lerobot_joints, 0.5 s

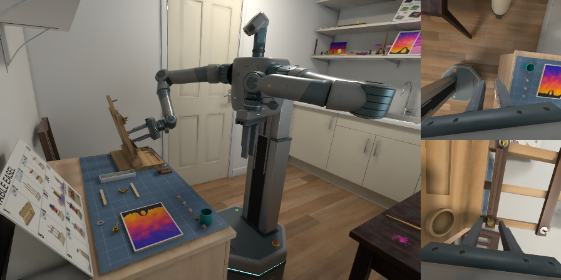R joints 84 50 -138 118 -27 -75 -140, 662 -318 909, 96 0 -28, 28 0 96, 46. L joints 74 77 -72 138 89 -94 -15, 394 374 1017, 0 0 -100, 97 26 0, 30. Torso joints 763. Base. Camera 950 983 1324, -51 -80 -31, -85 52 5
{"right_j1.pos": 83.6, "right_j2.pos": 49.8, "right_j3.pos": -137.6, "right_j4.pos": 117.6, "right_j5.pos": -27.4, "right_j6.pos": -74.6, "right_j7.pos": -140.2, "right_grip.pos": 36, "left_j1.pos": 73.5, "left_j2.pos": 77.0, "left_j3.pos": -71.7, "left_j4.pos": 137.8, "left_j5.pos": 89.0, "left_j6.pos": -94.0, "left_j7.pos": -14.9, "left_grip.pos": 24, "t1.pos": 763.2, "forward.pos": 0.0, "left.pos": 0.0, "turn_left.pos": 0.0}

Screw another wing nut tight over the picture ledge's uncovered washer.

{"right_j1.pos": 83.2, "right_j2.pos": 50.0, "right_j3.pos": -137.3, "right_j4.pos": 117.6, "right_j5.pos": -27.8, "right_j6.pos": -74.7, "right_j7.pos": -139.4, "right_grip.pos": 0, "left_j1.pos": 73.6, "left_j2.pos": 76.9, "left_j3.pos": -71.7, "left_j4.pos": 137.8, "left_j5.pos": 89.0, "left_j6.pos": -94.0, "left_j7.pos": -14.9, "left_grip.pos": 24, "t1.pos": 763.1, "forward.pos": 0.2, "left.pos": 0.1, "turn_left.pos": 0.0}
